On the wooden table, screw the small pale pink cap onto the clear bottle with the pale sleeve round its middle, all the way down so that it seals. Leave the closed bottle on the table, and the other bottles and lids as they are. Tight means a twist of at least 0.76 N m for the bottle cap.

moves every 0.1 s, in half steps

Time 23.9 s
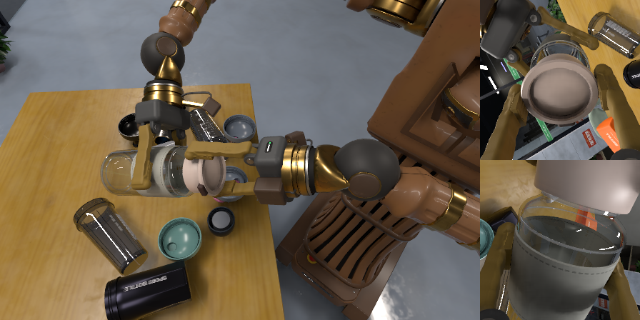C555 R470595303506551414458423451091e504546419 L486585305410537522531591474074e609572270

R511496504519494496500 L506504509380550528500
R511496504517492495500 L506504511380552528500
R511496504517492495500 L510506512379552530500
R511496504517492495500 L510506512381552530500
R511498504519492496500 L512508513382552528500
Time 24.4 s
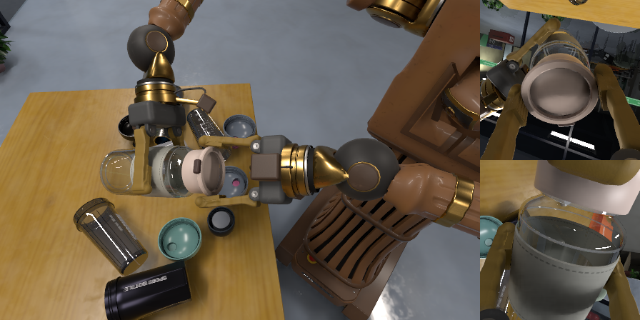C555 R471596304512561422459431440091e504541414 L486585305410537521493537407074e608558269

R511498504520492494500 L511508515382552528500
R511498504517492495500 L512508513380552528500
R511498506517492495500 L512510513380552528500
R511498506519492498500 L510510510380552526500
R511498506519492498500 L509508508380552526500
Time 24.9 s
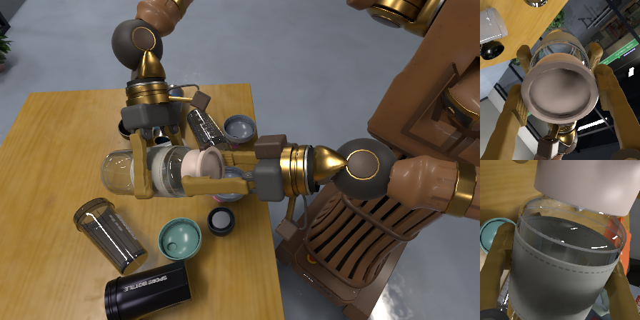C555 R471596304519570431459441430091e504537408 L486585305409537521461450422074e607546272

R511498506519492498500 L507508506380552528500
R511498506519492498500 L507508506380550528500
R511498506519492498500 L505506505380550528500
R509498506517492497500 L503504505380550528500
R509498506517492497500 L503504505380550528500
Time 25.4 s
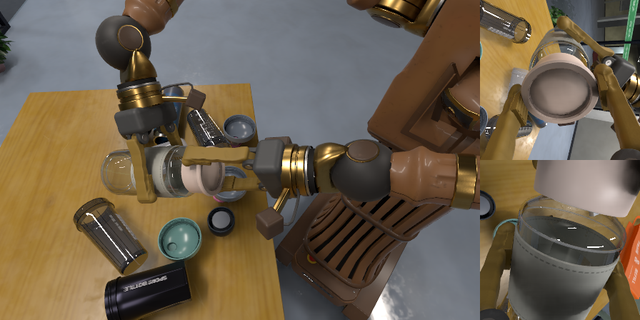C555 R472596305524577441462452421091e504534402 L486585305410537522464407506074e607539276

R509498508517492497500 L503502505380548528500
R510498508519492496500 L503502505380550528500
R510498508519494496500 L503500505379550530500
R510498508519494496500 L503500505377550529500
R509498508517492495500 L503500505379550530500
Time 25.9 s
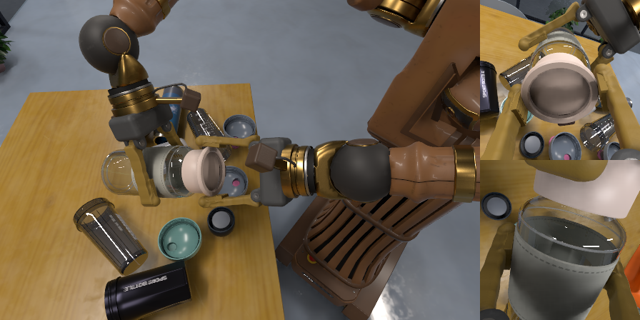C555 R472597306529583453465463414091e504532395 L486585305410537522498446584074e606535279

R509496508517492495500 L503498507379550530500
R509498508517492495500 L502498509379550530500
R509496508517492495500 L504496511379550530500
R510498510517492495500 L505496513381550530500
R510496510517492497500 L505496513383552530500
